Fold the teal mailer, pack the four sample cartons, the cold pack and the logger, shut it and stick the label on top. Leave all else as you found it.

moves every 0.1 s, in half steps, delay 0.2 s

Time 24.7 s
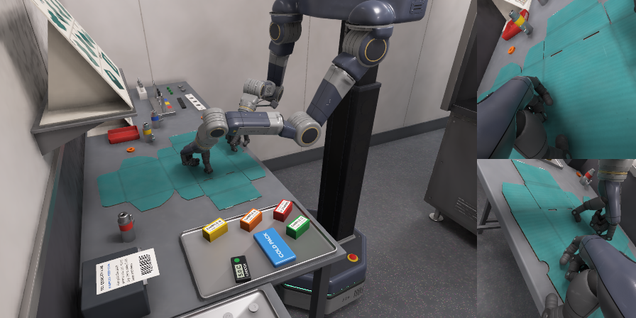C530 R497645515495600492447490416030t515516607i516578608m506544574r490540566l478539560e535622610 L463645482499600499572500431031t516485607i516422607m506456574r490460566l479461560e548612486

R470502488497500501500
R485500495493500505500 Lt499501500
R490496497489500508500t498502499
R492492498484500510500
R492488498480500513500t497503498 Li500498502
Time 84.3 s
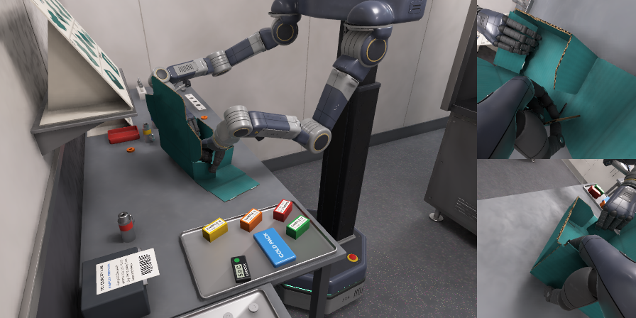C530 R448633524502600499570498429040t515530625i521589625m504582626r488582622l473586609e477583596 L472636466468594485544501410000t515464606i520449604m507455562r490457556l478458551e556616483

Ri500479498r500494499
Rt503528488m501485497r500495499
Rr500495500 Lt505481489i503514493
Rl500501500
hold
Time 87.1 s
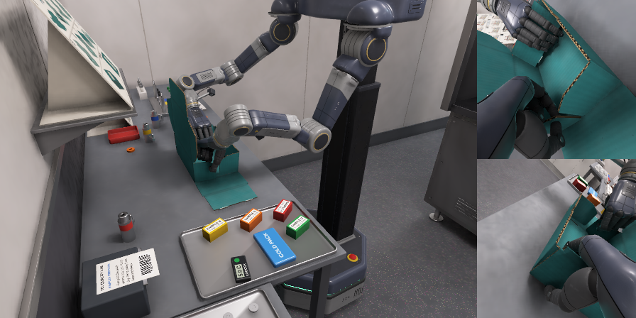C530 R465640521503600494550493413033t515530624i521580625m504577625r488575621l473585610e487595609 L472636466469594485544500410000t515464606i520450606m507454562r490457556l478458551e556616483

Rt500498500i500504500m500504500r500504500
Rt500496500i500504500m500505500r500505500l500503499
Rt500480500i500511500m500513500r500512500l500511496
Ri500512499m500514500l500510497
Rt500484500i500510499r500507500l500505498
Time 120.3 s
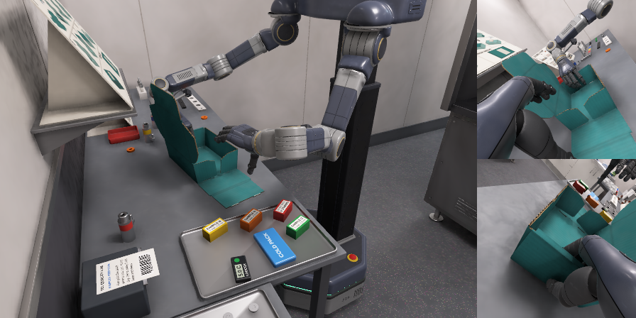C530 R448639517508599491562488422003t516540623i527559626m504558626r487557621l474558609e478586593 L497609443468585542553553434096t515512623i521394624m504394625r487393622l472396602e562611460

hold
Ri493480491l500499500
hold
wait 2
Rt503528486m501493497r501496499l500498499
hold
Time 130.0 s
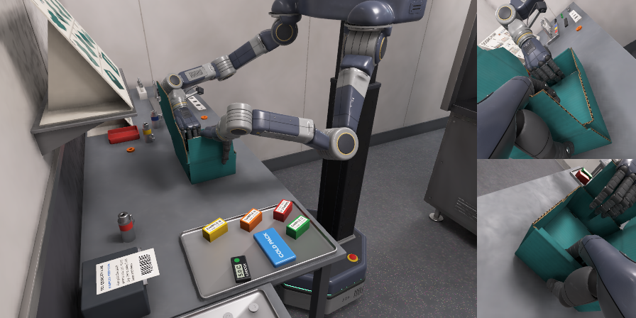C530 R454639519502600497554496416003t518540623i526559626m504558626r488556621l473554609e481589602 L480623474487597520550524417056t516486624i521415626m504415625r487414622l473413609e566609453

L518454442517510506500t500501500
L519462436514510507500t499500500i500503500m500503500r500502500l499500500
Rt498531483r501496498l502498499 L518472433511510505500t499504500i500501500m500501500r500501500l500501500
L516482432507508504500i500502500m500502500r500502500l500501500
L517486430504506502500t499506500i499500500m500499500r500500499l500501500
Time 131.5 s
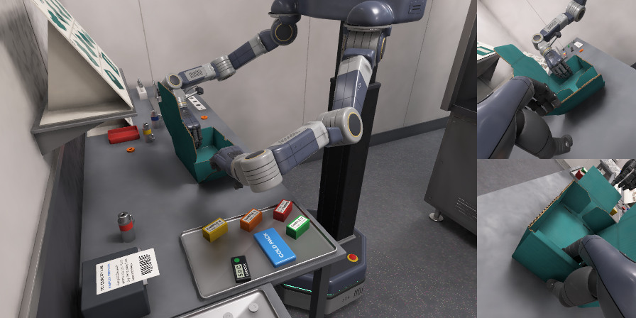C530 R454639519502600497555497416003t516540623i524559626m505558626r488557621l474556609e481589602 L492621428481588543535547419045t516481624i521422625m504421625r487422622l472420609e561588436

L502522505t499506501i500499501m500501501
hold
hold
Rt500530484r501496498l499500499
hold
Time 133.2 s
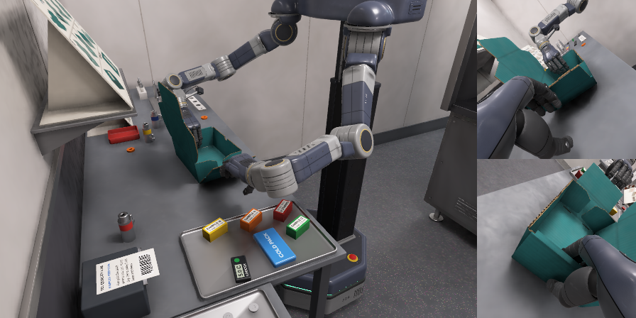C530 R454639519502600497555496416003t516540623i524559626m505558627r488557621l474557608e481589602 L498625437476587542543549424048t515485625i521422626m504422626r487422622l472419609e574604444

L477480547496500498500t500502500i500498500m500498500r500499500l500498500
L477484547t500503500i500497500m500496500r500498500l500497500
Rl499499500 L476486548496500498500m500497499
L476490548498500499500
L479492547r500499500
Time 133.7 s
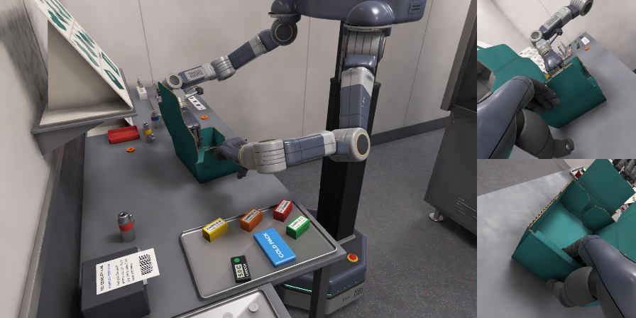C530 R454639519502600497555496416003t516540623i524559626m505558627r489557622l474558609e481589602 L492620449477588541543547423056t515488625i521418626m504417626r487418622l472415610e572607448

L487494531
Rl500498500 L496498513
hold
hold
Lm500500501
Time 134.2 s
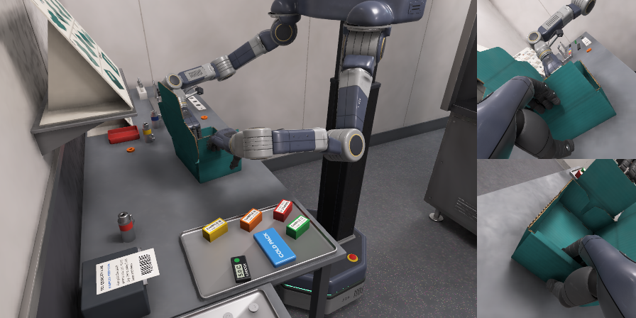C530 R454639519502600497555496416003t516540623i524559626m505558627r489557622l472557609e481589602 L488618457477588541543547423057t515489625i521417626m504416625r487417622l472414610e571608450

Rm500494497l501498499
hold
L501500498
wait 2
L495498520m500501500
L488500538500498500500e500506509
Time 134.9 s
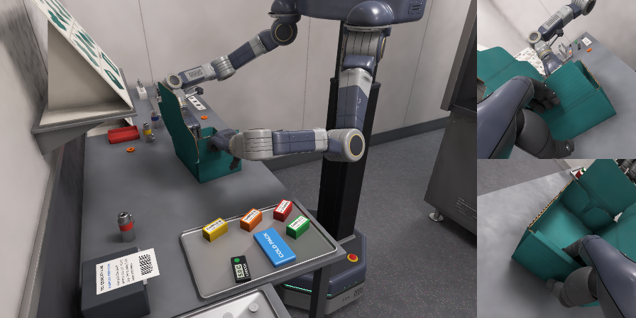C530 R454639519502600497555496416003t516540623i524559626m504558626r489557621l473556609e481589602 L488619457477588541543547423057t515489625i521417626m504417626r487417622l472414610e571608450

L486504547
L485504544500498500500
L483512543500498500500
L482520540m500499500
L481524538i501495500m500498500
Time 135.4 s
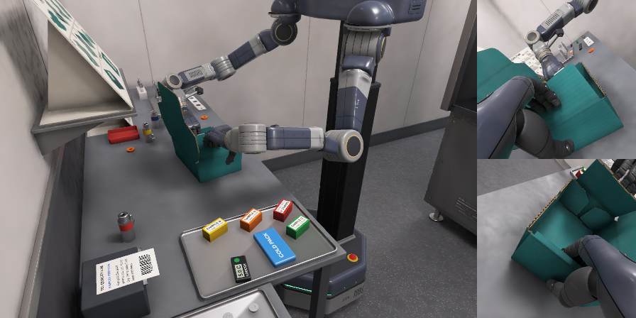C530 R454639519502600497555497416003t516540623i524558626m504558626r489557621l473556609e481589602 L484620467476588541545547424054t515489625i521421626m504419625r487417622l472414610e570611454

Rt502530484r500495498l502499500 L483528534498500499500i501495500
L489526526489500495500i500498500m500497500
L493518514480498490500i500501500
L496512507476498486500
L500510504476500486500
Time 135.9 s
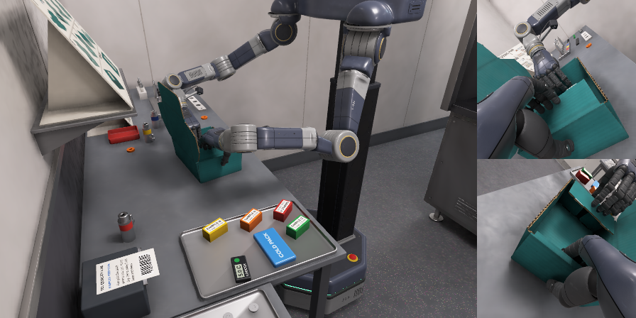C530 R454639519502600497555496416003t516540623i524558626m504558626r488557621l474556609e481589602 L479626475480592534547539421058t515489625i521416626m504416625r487417622l472414610e569612456

L502506501484500492500
hold
Lm500501501
hold
L502502501499500497500t500496500m500500501r500504500l500503500
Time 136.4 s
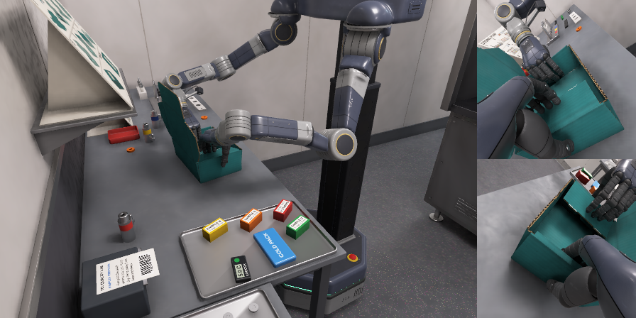C530 R454639519502600497555496416003t516540623i524558626m504558626r488557621l474556609e481589602 L479628475486596523549527417058t515489625i521417626m504416625r487417622l472414610e567610455

L504508500490498493500r500505500l500504500
L507516499481496488500t500492500m500499500r500509500l500507500
L506520496483496489500t500498500i500502500m500502500r500503500l500503500
L505522494488500492500t500496499i500504499m500503499
L508522493492514494500t500495499i500506499m500505499r500501500l500502500
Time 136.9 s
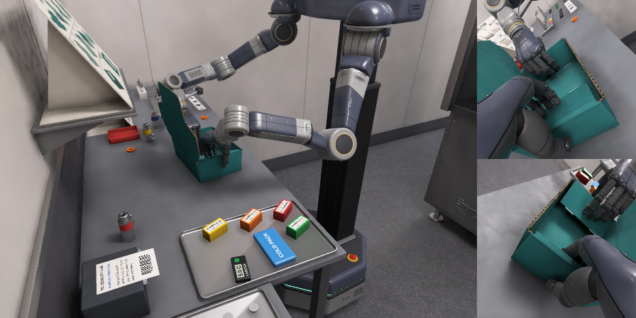C530 R454639519502600497555496416003t516540623i524558626m504558626r488557621l474556609e481589602 L480631474492599513552515416052t515483625i521418626m504416626r487423622l472421610e566610454

Rt503531484i496478490l500499499 L508520493493526496500m500504500r500501500
L507518490498520499500t500496499i500505500m500504500l500503500
L506516487504510502500t500497500i500505500m500503500r500501500l501503500e500492491
Ri499480491l500499500 L504512491504504502500t500497500i500505500m500503500l501503500
L503508495502502501500t500497500i500505500m500503500l500503500
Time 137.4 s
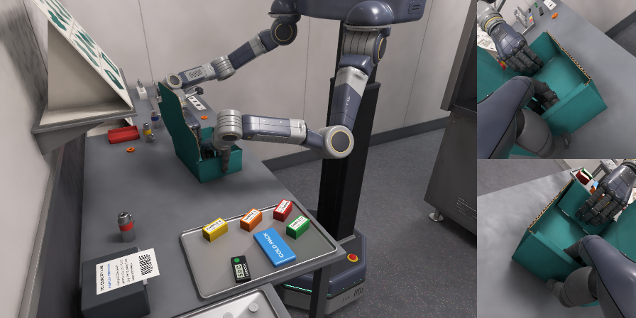C530 R454639519502600497555496417003t515540623i520558626m504558626r488557621l473557609e481589602 L482636472496599510540511409041t515478623i521422625m504422625r487423622l472424610e564607452

L503506499t500496500i500505500m500503500r500501500
Rt503531483i496478489 L502506501t500495499i500506500m500503500r500501500l500503500
Lt500494499i500507500m500503500r500502500
Lt500493498i500508499m500504499l500503500
Ri500481492 Lt500493499i500508499m500504500r500502500l500503500
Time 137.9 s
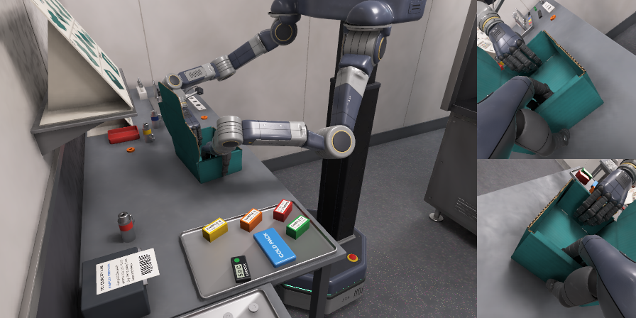C530 R454639519502600497555496416003t515540623i520558625m504558626r488557621l473557609e481589602 L482638471495599511539512409030t516472623i521427625m504426625r487425622l472428610e564607452

Lt500493499i500508499m500504500r500502500l500503500
Lt501493499i499508499m500503500
Ri498479491 Lt501491497i499508498m500504499r500502500l500503500
Lt501490497i499509498m500504499r500502499l500503500
Lt501489497m500504499r500503499l500503500
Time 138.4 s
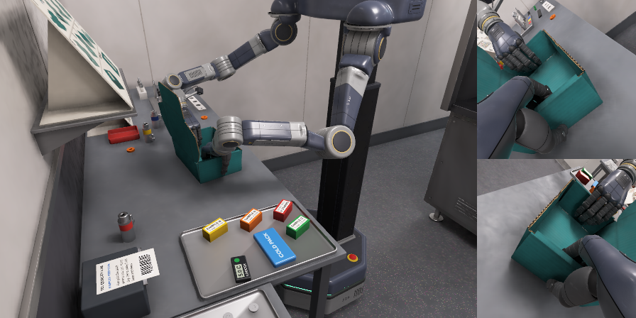C530 R454639519502600497555496416003t516540623i524558626m504558626r488557621l473557609e481589602 L482638471496599511539512409019t516466622i521432625m504432624r487428622l472432610e564607452

Ri496477489 Lt501488497i500510498
Lt501487496i500511498m500504500l500502500
Ri497478490 Lt502485495i500512497m500504499r500501500
Ri500482492 Lt502483494i500513497m500505499r500501500l500502500
Ri502484493r501494497 Lt502482493i500513496m500505498
Ri504485494l500499500 Lt502481493i499514496m500505499r500502500
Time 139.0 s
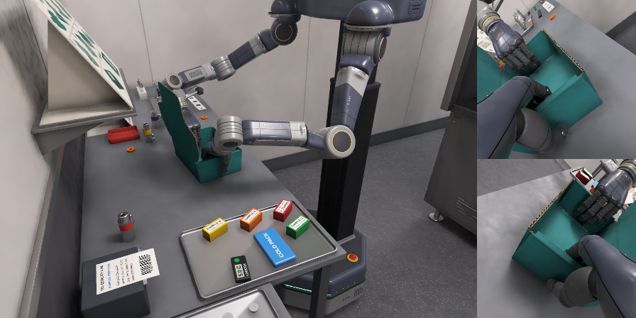C530 R454639519502600497555496417003t515540623i516558625m504558626r488557621l473557609e481589602 L482638471495599511539512409017t515466623i521433625m504434625r487431621l472435610e564607452

Lt502479492m500505499l500501500
Ri501482493r500496498
Ri500481492l500498499 Lt503478491i500514496m500505499r500502500l500501500
Lt503477490i500514495m500505498l500502500
Lt504476489i500515495m501506498r500502500
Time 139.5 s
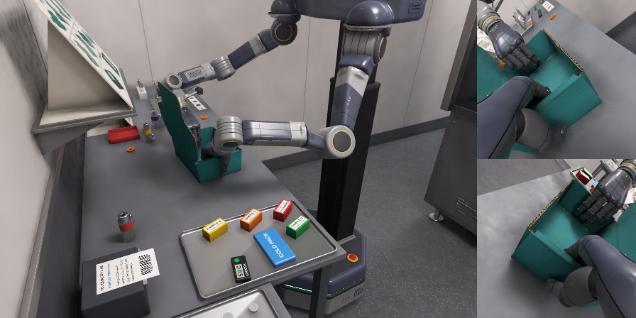C530 R454639519502600497555497416003t516540623i519559625m504558626r489557621l473557609e481589602 L482638471495599511540512409012t515464622i521436625m504437624r487433621l472437610e564607452

Lt504475489r500502500
Rt501530484i498480492l500499500 Lt504475489i499513496r500502500
Lt503476488i499512496m500503499r500502500l501501500
Lt503474487i499514495m500504499r500502500l501502500
Ri503485494 Li499515494m500505498r500502500
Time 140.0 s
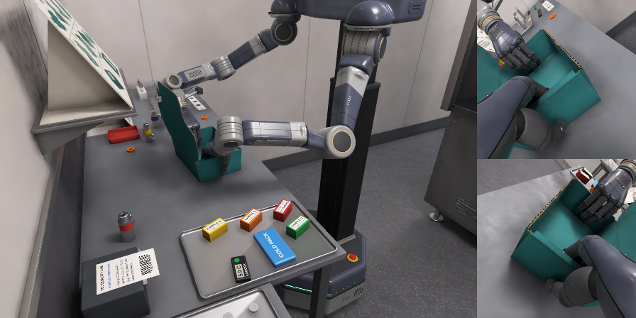C530 R454639519502600497555497416003t516540623i518558625m504558626r488557621l473556609e481589602 L482638471496599511540512409004t516460622i521440624m505441623r487436621l472439610e564607452

Rt501518493i503491497m500497499r500498499l500499500 Lt503480491i499512496m500504499
Rt500502500i500499500m500499500r500499500l501500500 Lt502485494i499510497m500502500
Rt500499500i498501500m500501500r500501500l500502500 Lt502488495i499508498m500501500
Rt500498500i498503500m500503500r500503500 Lt501490496i500506498
Rt500498499i499504500m500505500r500505500l500505500 Lt501491497m499500500
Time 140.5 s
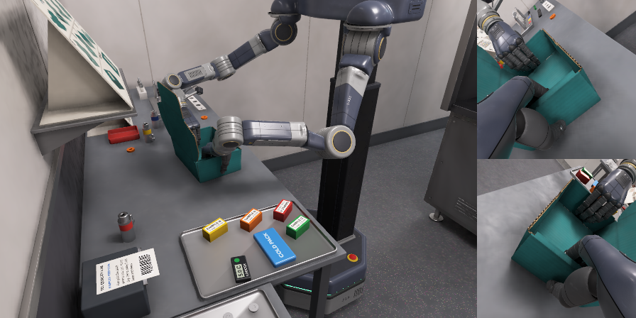C530 R454639519502600497555497416006t515537624i517558626m504558626r488557621l472556609e481589602 L482638471496599511540512409004t516460622i521440625m504441624r487438621l473441610e564607452

Rt500494500i500507500m500508500r500508500l501507500 Lt501492497i500505498
Rt500488500i501510500m500508499r500510501l500511500 Lm500499500
Rt500487500i503508500m500508499l500509500 Lt501494498i499503499r500499501
Rt500492500r499505501l499508500 Lt500495499i499504499l500501500
Rt500498500i503502500m500502500 Lm500501500
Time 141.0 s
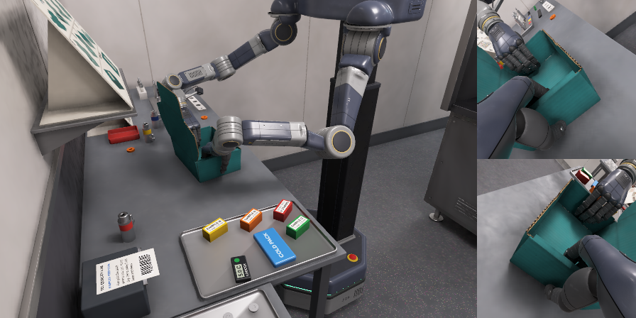C530 R454639519502600497555496416025t515527624i517567625m504567626r488567621l473566609e481589602 L482638471495599511539512409006t516460622i521439625m504440624r487438621l473441610e564607452

R502482501t500502501i502500500l500503500 Lr500501500
R504448502498500499500i502500500 Lt501496499
R503422504496500498500
R503416504497502496500 Lr500501500
R501422503496508496500t500503500i500499500m500499500r500499500l500498500e489474513
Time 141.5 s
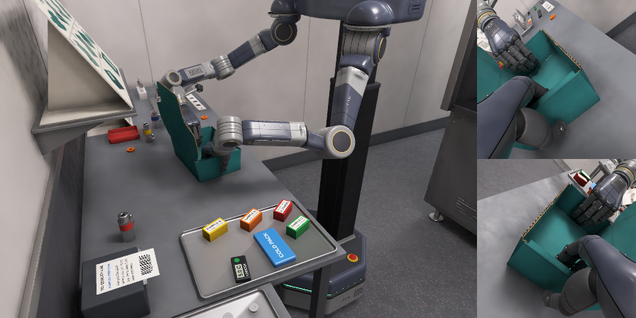C530 R455631519502600496555495416032t515524625i521570625m504570625r487570622l472573609e480586603 L482638471495599511539512409006t515461623i520439625m504440625r487438621l473442610e564607452

R501434503491518496500t500507498i500496499m500498499e498486521 Lt500495498
R506448501489526495500t500501500i500499500m500499500l500499500e510502530 Lr500501500
R514464498487530496500m500499500
R525474495486532497500t500495501i500503501m500502501r500502500l500502500
R535482493486532497500t500496500i500502500 Lr500501500
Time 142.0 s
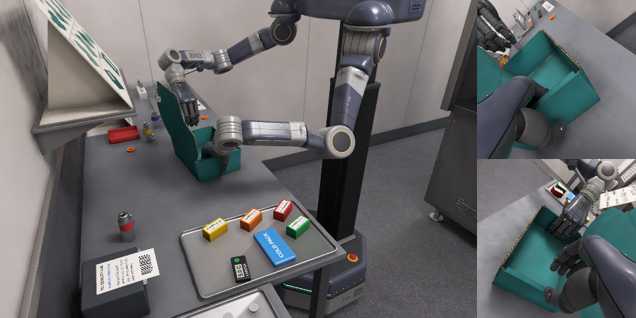C530 R455613519505599488541487410026t515528624i521568625m504569625r487569622l473571609e481585610 L482638471495599511539512409006t515461623i520439625m504440625r487439621l473442610e564607452

R538488490486532497500t500495500i500504500m500504500r500504500l500504500
R539490488485532499500
R541488489485530499500t500496500i500504500m500504500r500504500l500504500e540534527
R541488489485530499500e540532522
R542488487485532499500t500496500i500504500m500504500r500504500l500504500e544536515
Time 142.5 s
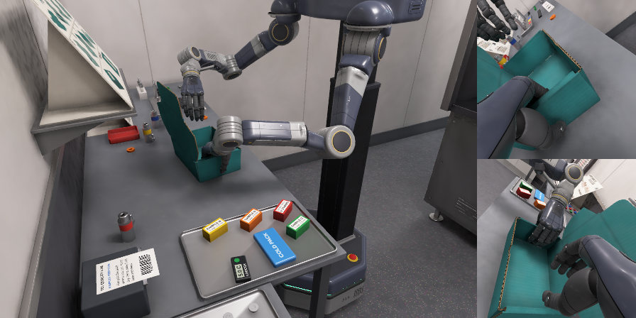C530 R464609516501596473511473404036t515521624i521572625m504573625r487573622l473575609e492595619 L482638471495599511539512409006t515461623i520439625m504440625r488440621l473442610e564607452

R542488487485532499500e546540507
R543492486485532499500t500497500i500503500m500503500r500503500l500503500e547544499
R544500479488532501500
R546506471493532501500
R549514464495534502500
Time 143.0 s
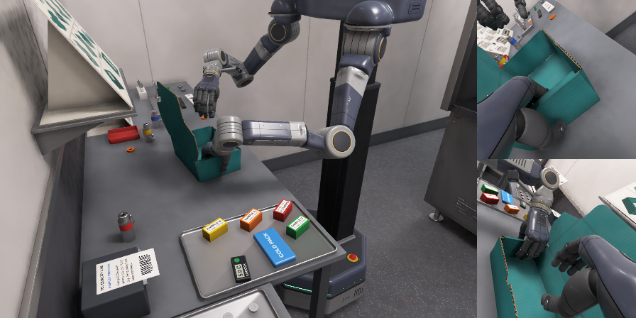C530 R475606511491591461482460410045t515517624i521577625m504577625r487578622l473580609e505607620 L482638471495599511539512409006t515460622i520439625m504440625r488440621l473442610e564607452

R551520461496534503500
R549518460496536503500
R549518460496536503500
R549520460498536504500
R546524458498532504500
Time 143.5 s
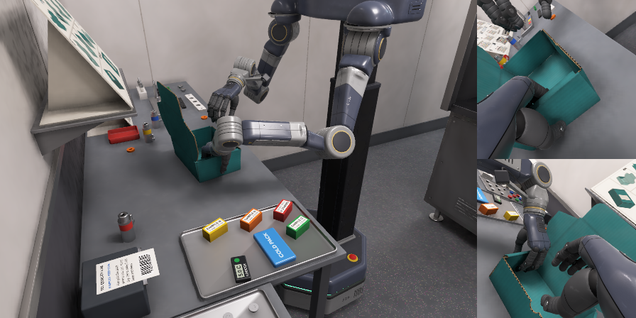C530 R488610500477589461454455423046t515516624i521578625m504578625r487578622l473580609e524622602 L482638471495599511539512409006t515460622i520439625m504440625r488440621l473442610e564607452

R540532455498526504500
R529540454499518502500
R513546460499508502500
R501538471
R499518488
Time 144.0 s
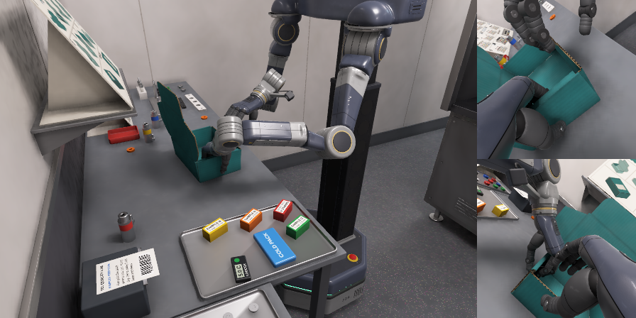C530 R498620488467589467438454437046t515516624i521578625m504578625r487578622l473580609e527624591 L482638471495599511539512409006t515460622i520439625m504440625r488440621l473442610e564607452

hold
hold
hold
hold
hold
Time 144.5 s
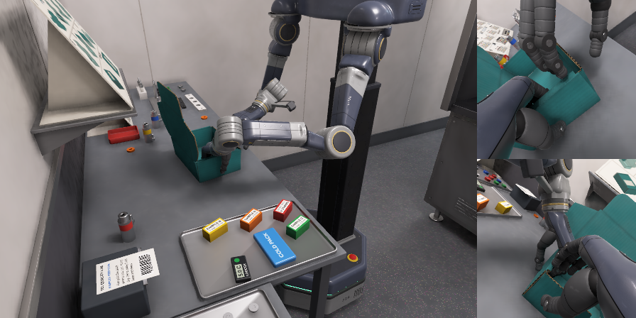C530 R498624485467588467438453437046t515516624i521578625m504578625r487578622l473580609e527624591 L482638471495599511539512409006t515460622i520439625m504440625r488440621l473442610e564607452

hold
R501498503
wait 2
R500510504
R499522506e529504514
R499528506e541506516
R498536508e562508511
R496546509504500497500e605508501 Li501504499m500502499r500501500
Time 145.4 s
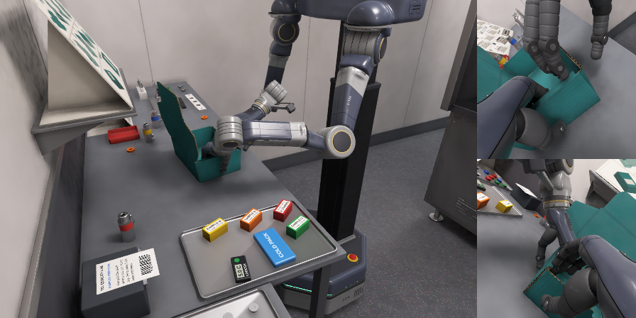C530 R498626486466588465439452437048t515516624i521580625m504578625r487578622l473580609e533625593 L482638471495599511539512409006t515461622i520439625m504440625r488440621l473442610e564607452

R493548505i500494500e630500482 Lt501494498
R492544503507502495500i499490501e583496481 Lt502493498
Ri499484501 Lr500501500
Ri499482501
Ri499480500
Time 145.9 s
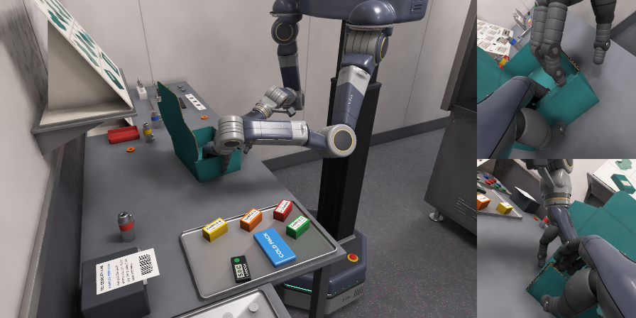C530 R498628486465585462441448438052t515516624i521589625m504578625r487578622l473580609e557625591 L482638471495599511539512409006t514461623i522439625m504440624r488441621l473442610e564607452

Ri499478499 Lt501495498
Ri499476499 Lt500498500i500501500m500501500
Ri499474498 Lt500501500i500499500m500499500r500499500l500499500
R494538508i499473498 Lt500502500i500498500m500498500r500497500l500497500
Ri499471497 Lt500503500i500496500m500496500r500496500l500496500
Ri499470496 Lt500504500i500496500m500495500r500495500l500495500
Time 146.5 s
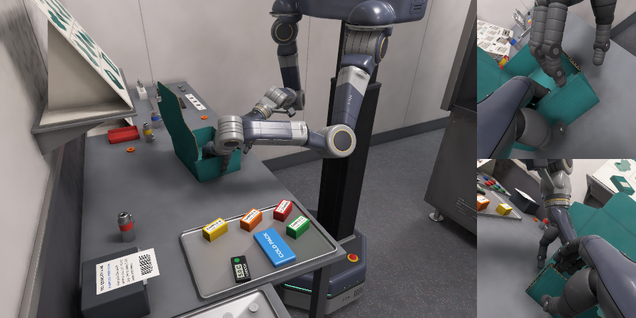C530 R497628486464585461441447439051t515516624i521587625m504578625r487578622l473580609e557625591 L482637471495599511539512409009t514462623i522438625m504439625r488440621l473441610e564607452

Ri499469496 Lt500511501i500493500m500493500r500491500l500489500
Ri499467495 Lt500511501l500489500
Ri499466495 L498500499m500496501
Ri499464494 Lt501505501i499499500
R498534508i499464493 L498494499
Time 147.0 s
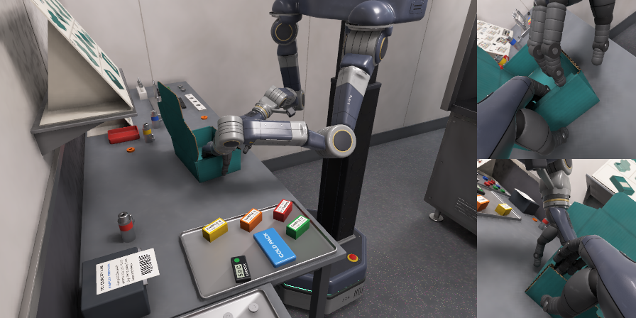C530 R497627486464585461441447439051t515516624i521586626m504578625r487578622l473580609e557625591 L482638471495599511539512409028t514474624i522430625m504431625r487430622l473428610e564607452

R501498512508502493500e502500492 L496466503496498498500
R503460517506500496500t500501500i500485499m500499500r500498500l500498500e513498484 L496438504495496497500
R492446538506494496500t500499500i500495499m500501500r500501500l500501500e481502502 L500426504495494497500
R479446561506488496500i501514503e468504515 L505426503496490498500t500503500i500498500m500497500r500497500l500498500
R465460579509484496500i500511501m500501500e496500507 L515438496497484501500
